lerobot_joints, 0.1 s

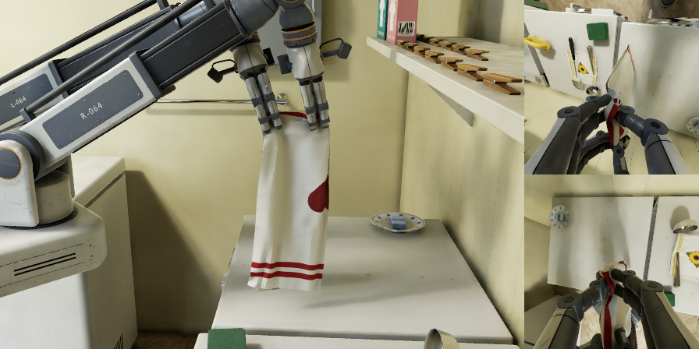R joints 47 121 154 13 -109 85, 453 -535 374, 29 -1 -96, -58 -80 -17, 0, tips 0 -7 147, 12 6 148, -12 6 147. L joints -59 114 272 13 -90 -69, 386 -483 369, 2 -45 -89, 65 69 -33, 0, tips 0 8 147, 12 -8 148, -12 -7 148. Torso joints 653. Camera -296 -1256 575, 62 73 -28, 76 -65 -1
{"right_j1.pos": 47.4, "right_j2.pos": 121.1, "right_j3.pos": 154.1, "right_j4.pos": 12.7, "right_j5.pos": -108.8, "right_j6.pos": 84.8, "right_grip.pos": 0, "right_thumb_x.pos": 0.0, "right_thumb_y.pos": -7.0, "right_thumb_z.pos": 147.3, "right_index_x.pos": 11.5, "right_index_y.pos": 6.0, "right_index_z.pos": 148.4, "right_middle_x.pos": -11.5, "right_middle_y.pos": 6.0, "right_middle_z.pos": 147.3, "left_j1.pos": -58.6, "left_j2.pos": 113.5, "left_j3.pos": 271.5, "left_j4.pos": 12.6, "left_j5.pos": -89.6, "left_j6.pos": -68.9, "left_grip.pos": 0, "left_thumb_x.pos": 0.0, "left_thumb_y.pos": 7.7, "left_thumb_z.pos": 146.7, "left_index_x.pos": 11.5, "left_index_y.pos": -7.8, "left_index_z.pos": 148.2, "left_middle_x.pos": -11.5, "left_middle_y.pos": -7.5, "left_middle_z.pos": 147.8, "t1.pos": 652.5}

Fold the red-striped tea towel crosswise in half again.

{"right_j1.pos": 47.5, "right_j2.pos": 121.2, "right_j3.pos": 153.9, "right_j4.pos": 12.6, "right_j5.pos": -108.8, "right_j6.pos": 84.7, "right_grip.pos": 0, "right_thumb_x.pos": 0.0, "right_thumb_y.pos": 5.7, "right_thumb_z.pos": 141.5, "right_index_x.pos": 11.5, "right_index_y.pos": -4.9, "right_index_z.pos": 144.0, "right_middle_x.pos": -11.5, "right_middle_y.pos": -1.2, "right_middle_z.pos": 144.3, "left_j1.pos": -58.7, "left_j2.pos": 113.6, "left_j3.pos": 271.5, "left_j4.pos": 12.6, "left_j5.pos": -89.6, "left_j6.pos": -68.7, "left_grip.pos": 0, "left_thumb_x.pos": 0.0, "left_thumb_y.pos": -4.1, "left_thumb_z.pos": 141.8, "left_index_x.pos": 11.5, "left_index_y.pos": 1.5, "left_index_z.pos": 144.6, "left_middle_x.pos": -11.5, "left_middle_y.pos": -0.1, "left_middle_z.pos": 144.7, "t1.pos": 652.5}
